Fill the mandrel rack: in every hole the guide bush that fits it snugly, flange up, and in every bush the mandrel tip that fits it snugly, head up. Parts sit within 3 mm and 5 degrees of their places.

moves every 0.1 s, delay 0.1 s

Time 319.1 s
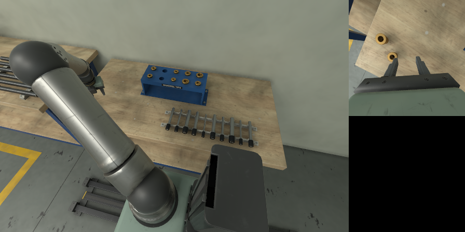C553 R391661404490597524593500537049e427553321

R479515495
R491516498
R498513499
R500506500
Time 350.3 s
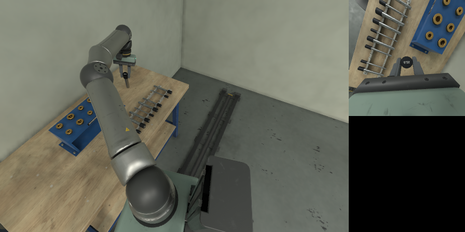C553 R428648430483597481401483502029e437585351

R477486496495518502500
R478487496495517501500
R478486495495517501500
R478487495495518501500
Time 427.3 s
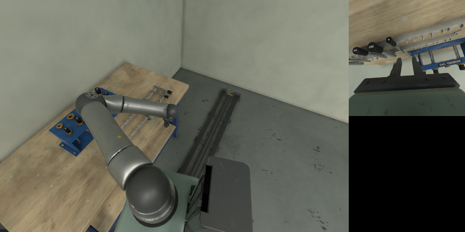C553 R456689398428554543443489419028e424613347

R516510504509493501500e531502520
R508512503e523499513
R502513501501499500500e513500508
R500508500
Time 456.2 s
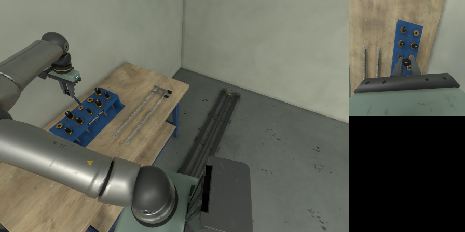C553 R379628374474596488406477526020e403566291

R461499480485512497500
R461504480485512497500
R461510480486511498500
R468515485488510498500
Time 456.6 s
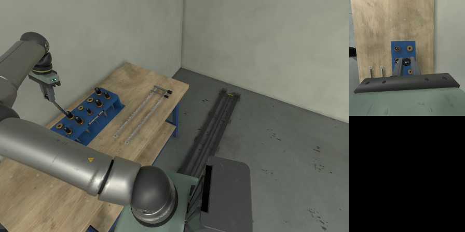C553 R361628365475593471411491545020e401571296

R476517488491507498500
R487517494495504500500
R496515498
R500509500
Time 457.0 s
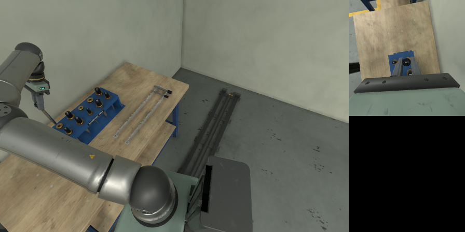C553 R350635360474589461417500555020e400576299

R500503500
hold
hold
hold
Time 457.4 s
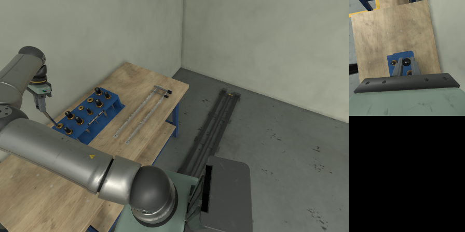C553 R350638360474588461417500556020e399577299

R500500500503500497500
R500500500505500495500
R500500499504500497500
hold
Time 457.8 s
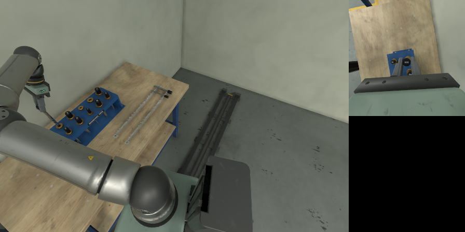C553 R350638360478591466417501556020e399578297

hold
hold
R499503500
R499506500
R499508500
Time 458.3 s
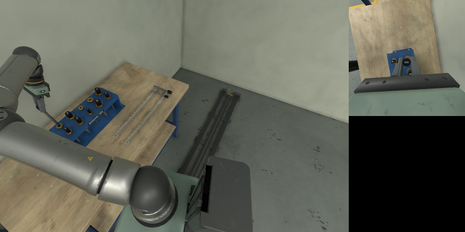C553 R350638360478591466417500556020e398578296

R500509500
R501514500e496510499
R500521500
R499531500
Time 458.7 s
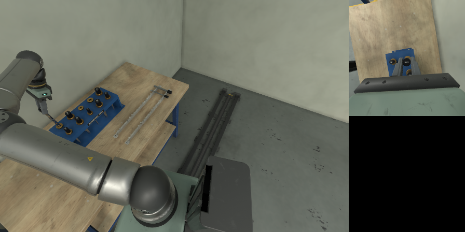C553 R350643360478591466417500556020e397580296

R500538500
R500541500
R500539500
R500531500
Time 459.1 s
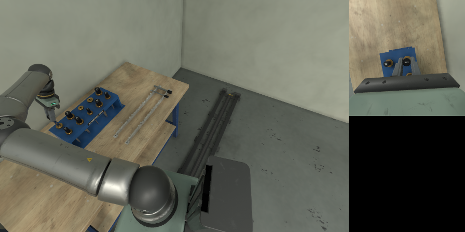C553 R350659360478591466417500556020e395588297

R500522500
R500512500
R500506500
R500502499
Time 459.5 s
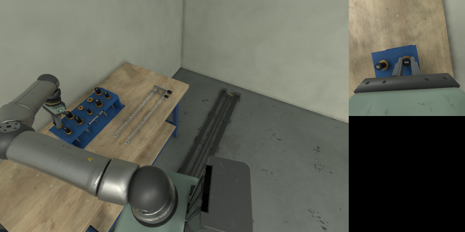C553 R350670360478591466417500556020e394593298

hold
hold
R500502499500500499510
hold
hold
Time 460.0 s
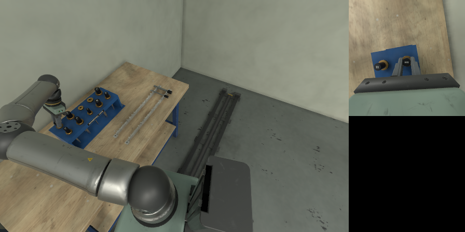C553 R350670360478591466417500556025e394593298

hold
R500495500
R500487500
R501480501500499500495
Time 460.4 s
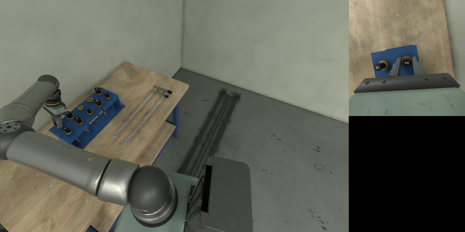C553 R350669360478592466417501556030e394593297

R504476503501499501500e501491497
R513478508504497501500e501489494
R525483515508493502500
R536487522512490503500
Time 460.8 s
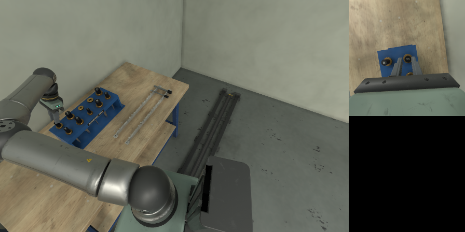C553 R353660361478592468416498554025e395589296

R542491525514489503500
R543495526514489503500
R543498527514488503500e502495499
R543500527515488503500e502496501
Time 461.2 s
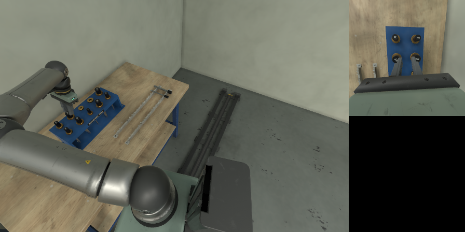C553 R370656372477596483409485538025e396583294

R543501526515488503500e502496503
R543503527515488503500e503496508
R543506527514488503500e504497511
R542508526514489503500e504501515
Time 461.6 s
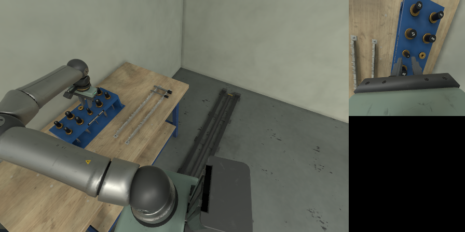C553 R389657384473596500405474516025e397581295

R543509526515489503500
R543512526515488503500
R542514526514488504500
R542516526514488503500e509510530
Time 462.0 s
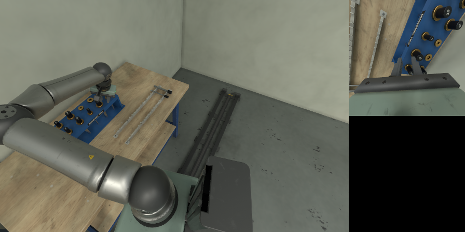C553 R408661395467593516406468493025e399581304

R542517526515488503500e510515533
R542517525515488504500e514516537
R542517526515489504500
R542517525514489503500
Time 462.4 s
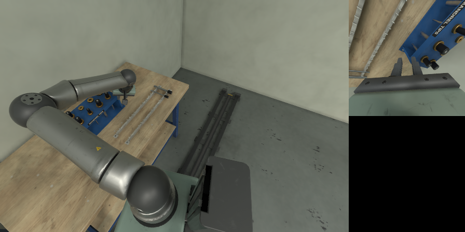C553 R426668407458586528411467469025e405586319

R542516525514488503500
R542516525515488504500e530526543
R541516524515488504500
R541516524515488503500
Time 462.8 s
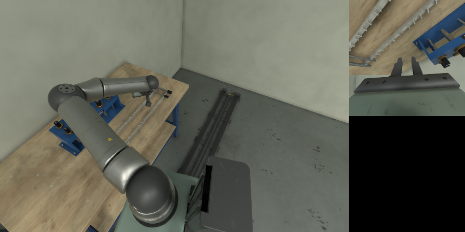C553 R444675418447576538420471447025e416595337

R542516524514489504500
R542517524514489504500
R542516524515488503500
R542516523515488503500
